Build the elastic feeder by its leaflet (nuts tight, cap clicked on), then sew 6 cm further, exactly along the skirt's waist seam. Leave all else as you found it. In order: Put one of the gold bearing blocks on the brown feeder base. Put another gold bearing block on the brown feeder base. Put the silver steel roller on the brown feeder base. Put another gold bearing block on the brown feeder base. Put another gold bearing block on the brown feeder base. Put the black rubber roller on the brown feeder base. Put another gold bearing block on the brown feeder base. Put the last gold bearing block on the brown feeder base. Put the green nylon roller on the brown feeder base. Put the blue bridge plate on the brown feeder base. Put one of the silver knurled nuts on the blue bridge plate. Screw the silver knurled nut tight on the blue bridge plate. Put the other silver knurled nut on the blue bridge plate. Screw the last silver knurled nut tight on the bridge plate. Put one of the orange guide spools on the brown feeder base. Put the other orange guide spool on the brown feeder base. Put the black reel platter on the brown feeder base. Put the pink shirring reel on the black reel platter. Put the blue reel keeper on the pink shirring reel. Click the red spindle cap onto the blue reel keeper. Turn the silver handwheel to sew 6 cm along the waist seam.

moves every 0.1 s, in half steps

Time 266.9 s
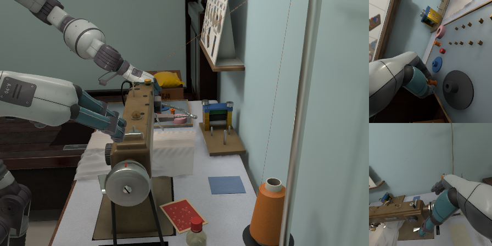C524 R454557385514571569598500480119t521486652i530630654m506630655e329581382 L464626598527586543407512535005t521461653i524426656m509445593e346539657

Lt501492498i501509497m500500497
Lt501486496i502514495m500501496
Lt502485495m500501496
Lt502484495i502514495m500500496
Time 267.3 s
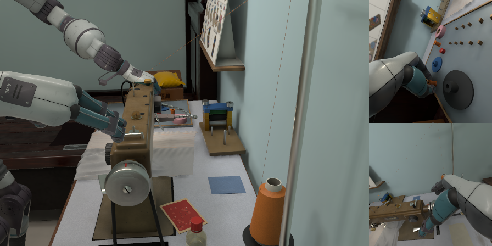C524 R454557385514571569598500480119t521486652i530630654m506630655e329581382 L464626598527586543407512535002t521459653i524428655m509446589e346539657

Lm500500496
Lm500500496
Lt503485496m500500496
L501498497
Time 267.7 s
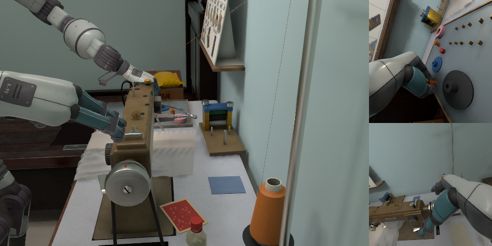C524 R454557385514571569598500480119t521486652i530630654m506630655e329581382 L464626598527586543407512535002t520459653i524428655m509446584e346539657

L506486492502502499500m500500496
L515472480506506498500
L532460458513516496500
L550454435521526493500m500499498
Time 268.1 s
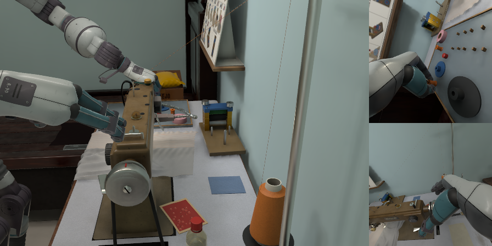C524 R454557385514571569598500480119t521486652i530630654m506630655e329581382 L468620594531583546409512541002t521459653i524428655m509446580e349540656

L564448420526532489500
L568450412527534487500e562524465
L570452412528536484500
L572454411525538481500
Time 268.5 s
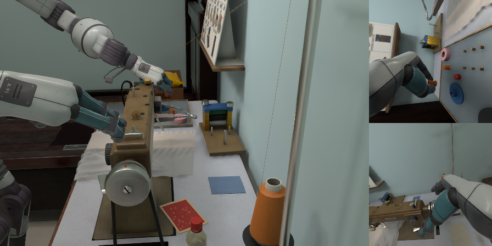C524 R454557385514571569598500480119t521486652i530630654m506630655e329581382 L483609575551569551424509564003t521459653i524428655m509445579e362545649

L572462411523538480500
L572464411521538480500
L572464411519536481500e560506463
L572464411515534482500e563500462
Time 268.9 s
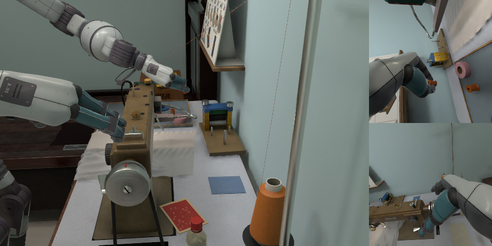C524 R454557385514571569598500480119t521486652i530630654m506630655e329581382 L500599555573552544446505584003t521459653i524428655m509445579e375549640

L574470410510532486500e566498459
L575480408506528494500
L579492407502518506500
L582504405494506519500
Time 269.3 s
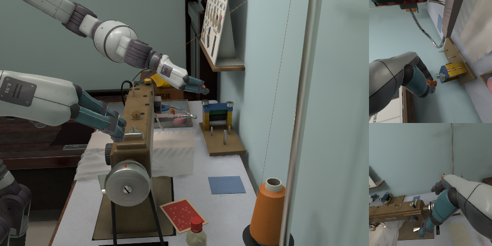C524 R454557385514571569598500480119t521486652i530630654m506630655e329581382 L517595534583546532463502593003t521459653i524428655m509445579e392548628

L578524417485492532500
L569540435477480539500
L553544457472474537500
L539542477472472530500
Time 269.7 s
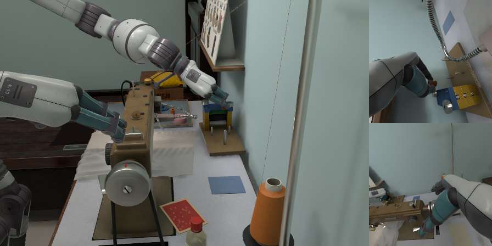C524 R454558384514571569598500480119t521486652i530630654m506630655e329581382 L532603519565569533451505587003t521459653i524428655m509445579e409547608

L528540489472462524500e520520441
L521534493473450520500t504485496m500499500
L515532495477452514500
L511530496484462508500
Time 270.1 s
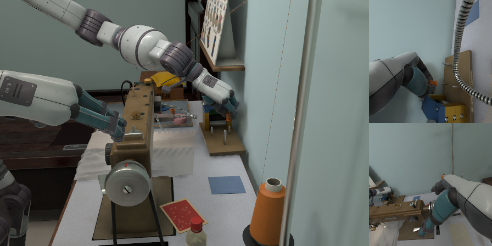C524 R454557385514571569598500480119t521486652i530630654m506630655e329581382 L536612517542584534425510565003t521459653i524428655m509444579e412553595

L506518498492478503500
L501506502497492499500
hold
hold
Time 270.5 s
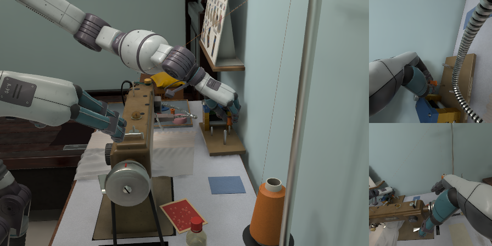C524 R454557385514571569598500480119t521486652i530630654m506630655e329581382 L536614517537586535419512557003t522459653i524428655m509444579e412555591

hold
hold
L500502500
L500506500503498503500
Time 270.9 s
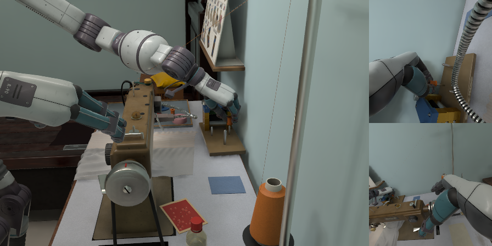C524 R454557385514571569598500480119t521486652i530630654m506630655e329581382 L536614517537586535419512557003t522459653i524428655m509444579e412555591

L500508500
L500508500503500501500
L498510501
L500510500
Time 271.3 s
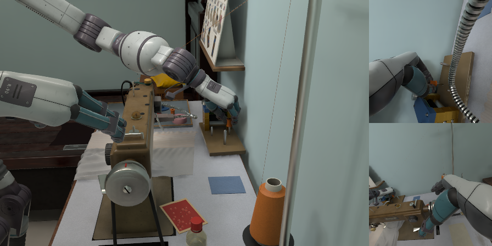C524 R454558385514571569598500480119t521486652i530630654m506630655e329581382 L536616517536586537418510557003t522459653i524428655m509444579e412555590

L500508500
L500508500
L499506498
hold
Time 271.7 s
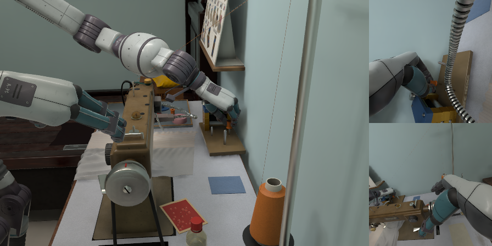C524 R454557385514571569598500480119t521486652i530630654m506630655e329581382 L536618517536586537418510557001t522458653i524429654m509444579e412556589

hold
hold
L500516500
L500530500t502486495i502512496
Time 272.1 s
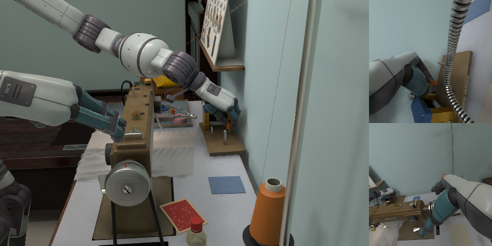C524 R454557385514571569598500480119t521486652i530630654m506630655e329581382 L536619517536586537418510557001t522457653i524429654m509444579e412556588

L500532500
L500522500
L498512501
hold
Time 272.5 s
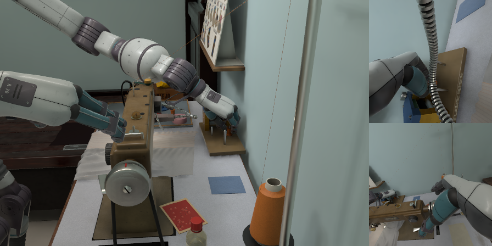C524 R454557385514571569598500480119t521486652i530630654m506630655e329581382 L536624517536586537419510557002t522459653i524428655m509444579e411558587

hold
hold
hold
L501504502
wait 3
Lt502489497i502511497
Lt501496499i501504499
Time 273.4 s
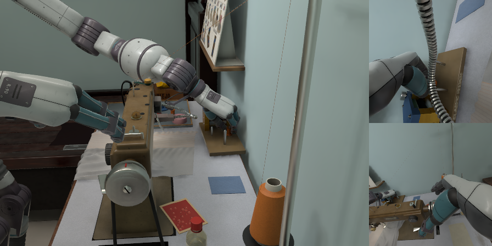C524 R454558385514571569598500480119t521486652i530630654m506630655e329581382 L536624517536586537419510557003t522459653i524427655m509444579e411558587

Lt500501500i500499500
hold
Lt500501500
Li499500500
Lt500503500i499497500
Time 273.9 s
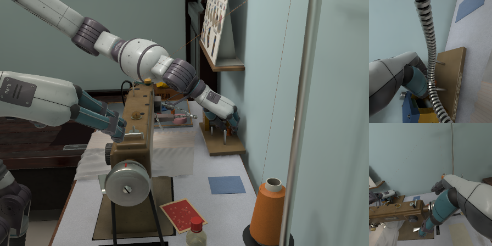C524 R454557385514571569598500480119t521486652i530630654m506630655e329581382 L536624517536586537419510557006t521461653i524425655m509444579e411558587

Lt500508500i499492499m500502503
Lt500509500i499491499m500501504
Lt500509500i499495500m500501509
L500498500m500501509
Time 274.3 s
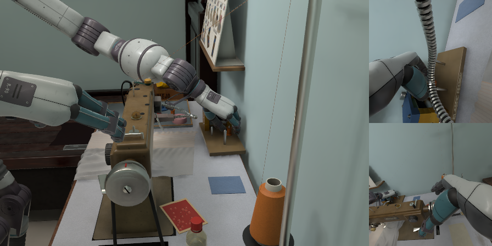C524 R454557385514571569598500480119t521486652i530630654m506630655e329581382 L536624517536586537419510557018t521469653i523416654m509445584e411558587

L496482495498498501500m499500508
L494466487495498504500t501500501m499501504e507488508
L489456478492496507500t500496501m500500503e511484507
L485454473490494508500
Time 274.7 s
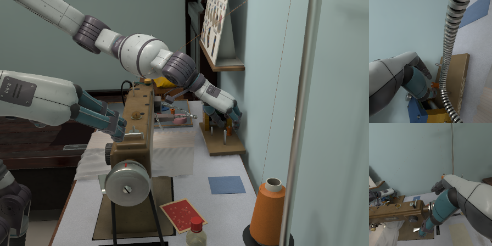C524 R454557385514571569598500480119t521486652i530630654m506630655e330581382 L535618515533588534417510555019t521471653i523416655m508447592e412556588

L482450464488492508500m500499501
L479442461485490511500
L467442465485490511500
L453444478484492509500t500498500i500501500
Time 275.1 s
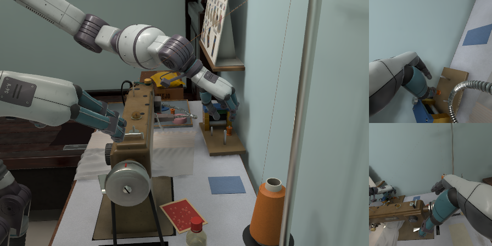C524 R454557385514571569598500480119t521486652i530630654m506630655e329581382 L529606507525593527413509549016t521468654i523417655m509446593e413556588

L435450502486492509500e480502542
L425452527490494508500
L420466550494496506500
L421482566
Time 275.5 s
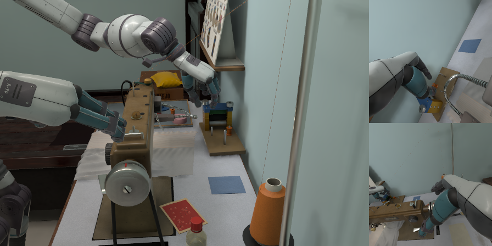C524 R454557385514571569598500480119t521486652i530630654m506630655e329581382 L513596511519596520411509544014t521466654i523417655m509446593e406557600

L430502580497498503500
L441520589495496504500e437496588
L455540599496496506500e436490587
L466552606496498506500
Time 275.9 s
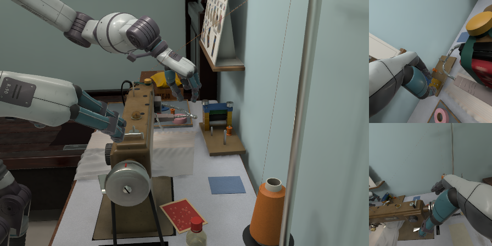C524 R454557385514571569598500480119t521486652i530630654m506630655e329581382 L500600530517597517410509542014t521466654i523417655m509446593e392556619

L469560611491496505500
L470556613487492506500
L462552609482490508500
L458548602478488509500e430470569
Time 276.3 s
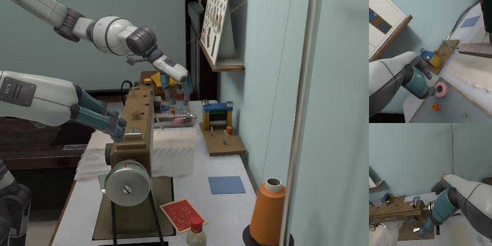C524 R454557385514571569598500480119t521486652i530630654m506630655e329581382 L492612553512599508407508537014t521466654i523417655m509446593e376553635

L465542579480488509500
L478532554485492507500
L487520525493496504500
L497506509
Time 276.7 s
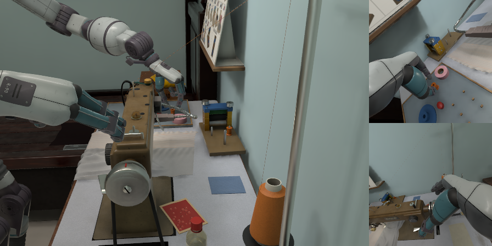C524 R454557385514571569598500480119t521486652i530630654m506630655e329581382 L487619566507600498405507530014t521466654i523417655m509446593e367549644

hold
L500502500500500500500
hold
L500502500
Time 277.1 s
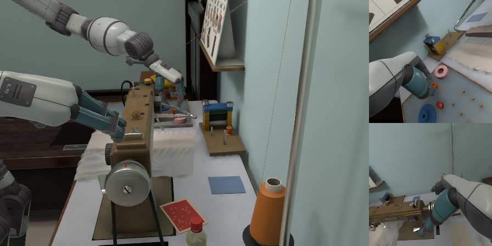C524 R454557385514571569598500480119t521486652i530630654m506630655e329581382 L486619566507600498405507530014t521466654i523417655m509446593e367549644

L502514499
L502528499
L500534500
L501530502
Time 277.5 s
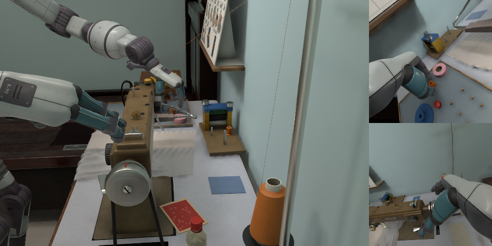C524 R454558385514571569598500480119t521486652i530630654m506630655e329581382 L487624566507600498405507530014t521466654i523417655m509446593e367551642

L501518502
hold
hold
L500502500t500496500i500504500
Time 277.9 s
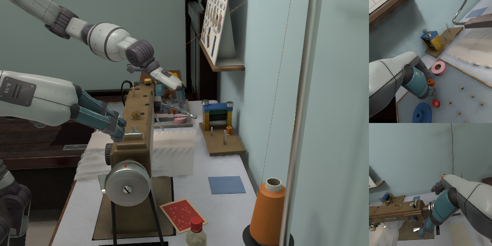C524 R454557385514571569598500480119t521486652i530630654m506630655e329581382 L487626566507600498405507530014t521466654i523417655m509446593e367552641

Lt500494500i501505500
Li501506500
Lt500493499i501505500
Lt500493499i500505500
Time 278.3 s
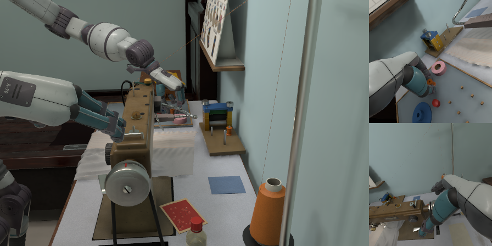C524 R454557385514571569598500480119t521486652i530630654m506630655e329581382 L487626566507600498405507530005t521461654i524424655m509446593e367552642

Lt500494499i500505500
Lt500497499i500503499
Lt501492497i501508497m500500498
Lt501486495i502513495m500501496
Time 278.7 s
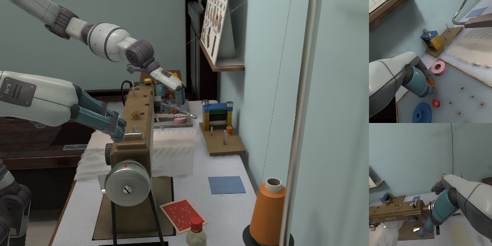C524 R454557385514571569598500480119t521486652i530630654m506630655e329581382 L487626566507600498405507530003t521459653i524426655m509446592e367552641

Lt502484495i503514495
Lm500500496
Lm500500496
Lm500500496
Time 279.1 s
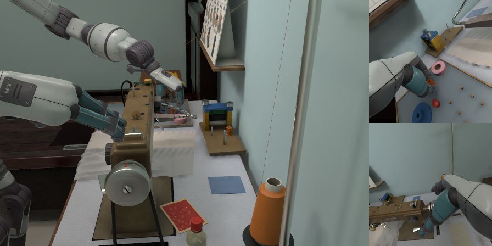C524 R454557385514571569598500480119t521486652i530630654m506630655e329581382 L487626566507600498405507530002t521458653i525427654m509446586e367552641

Lm500500496
hold
L499488498498502501500m500500496
L500464494
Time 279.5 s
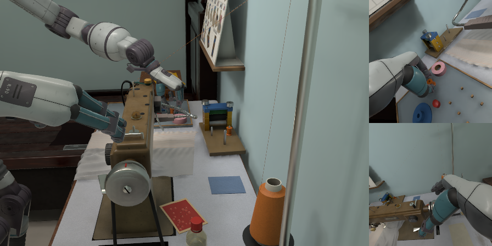C524 R454558385514571569598500480119t521486652i530630654m506630655e329581382 L487625565507600497405507530002t521458653i525427654m509446582e367552642

L504446475500506500500m500499497
L507446445500512500500
L514450415500514500500
L526452393500512500500t503485496i501513496m500499499
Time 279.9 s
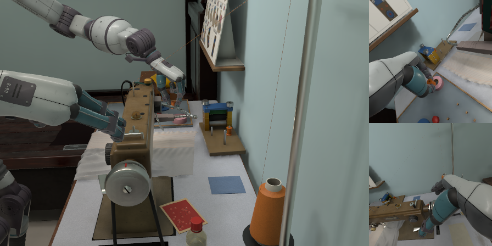C524 R454557385514571569598500480119t521486652i530630654m506630655e329581382 L489613552507600496408508538002t521458653i525427654m509445580e372551640

L538460384501512502500e574518436
L548472385501512502500e581516427
L561488391500514500500e582514418
L574506398500518500500
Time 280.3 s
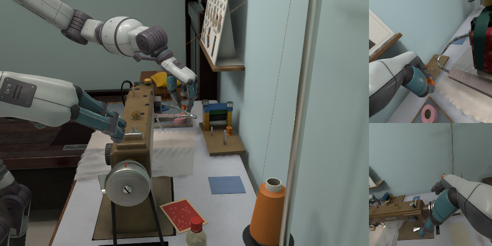C524 R454558385514571569598500480119t521486652i530630654m506630655e329581382 L500609527505600496412507547002t521458653i524426655m509444579e389555623

L584512417499516498500
L589518445499510498500
L580524474499506498500
L561520493
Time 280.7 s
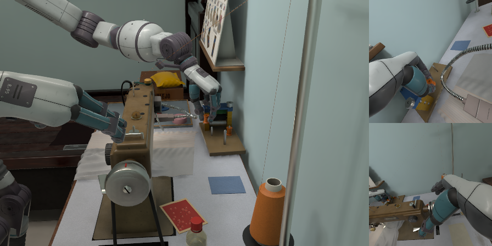C524 R454558385514571569598500480119t521486652i530630654m506630655e329581382 L518612516505600496416506554002t521458653i524426655m509444579e404555606

L535518503
hold
hold
hold
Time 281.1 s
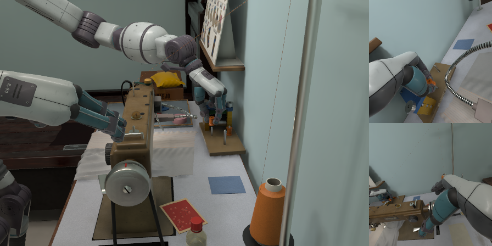C524 R454557385514571569598500480119t521486652i530630654m506630655e329581382 L521614516506600496416507554002t521458653i524426655m509444579e406554603

hold
L500504500
L502506499499500498500
L502510499
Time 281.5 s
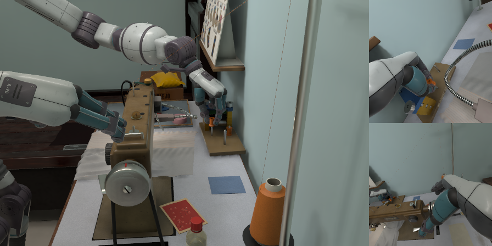C524 R454557385514571569598500480119t521486652i530630654m506630655e329581382 L522615516507600496416508554002t521458653i524426655m509444579e406555603

L500510500
L500510500
L500510500
L500512500
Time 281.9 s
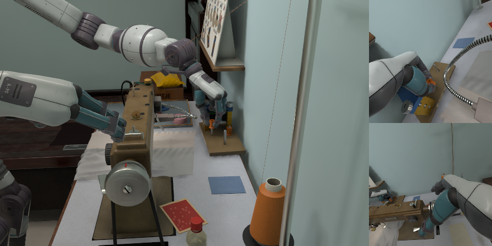C524 R454557385514571569598500480119t521486652i530630654m506630655e329581382 L522617516507600495416508554000t521456653i524428654m509444579e406556602

L500510500t503487496i502514495
L500508500
hold
hold
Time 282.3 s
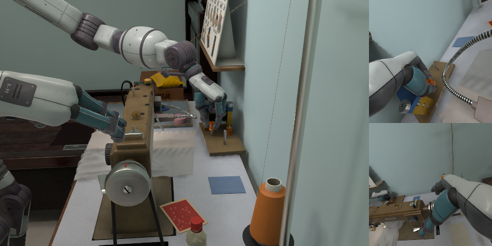C524 R454557385514571569598500480119t521486652i530630654m506630655e329581382 L522619516507600495416508554002t522458653i524427655m509444579e406556602

hold
hold
hold
L500516500
L500530500
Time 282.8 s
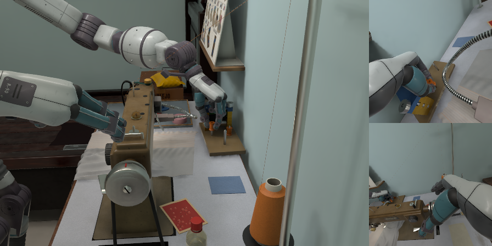C524 R454557385514571569598500480119t521486652i530630654m506630655e329581382 L522620516507600495416508554002t522458653i524427655m509444579e405556601

L500532500
L502522499
L500512500
hold
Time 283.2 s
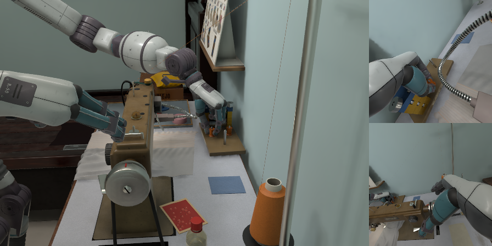C524 R454557385514571569598500480119t521486652i530630654m506630655e329581382 L522624516507600495416508554000t522457653i524428654m509444579e405558600

L500504500
hold
L500500500
hold
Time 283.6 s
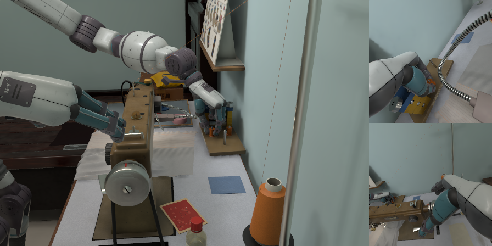C524 R454558385514571569598500480119t521486652i530630654m506630655e329581382 L522624516507600496416508554002t522458653i524427655m509444579e405558600

hold
hold
Lt502488497i502513496
Lt501495499i501505499
Lt500500499i500499500
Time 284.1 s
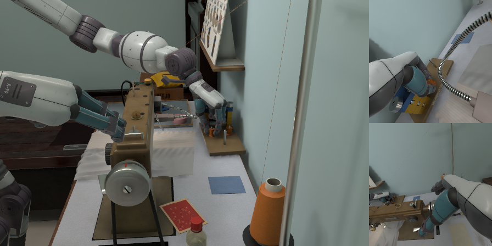C524 R454557385514571569598500480119t521486652i530630654m506630655e329581382 L522624516507600496416508554003t522459653i524426655m509444579e405558600

Lt500501500
hold
Lt500501500i500500499
Lt500502500i499498500
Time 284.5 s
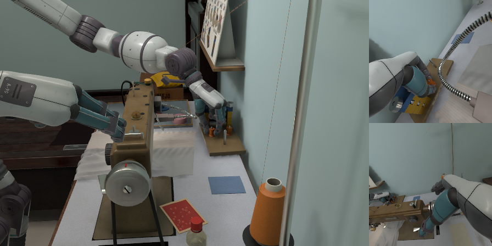C524 R454557385514571569598500480119t521486652i530630654m506630655e329581382 L522624516507600496416508554005t522460653i524424655m509444579e405558600

Lt500507500i499494500m500500502
Lt500509500i499492500m500502505
Lt500509500i499494500m500504507
L500502500t500507500i500498500m500501508
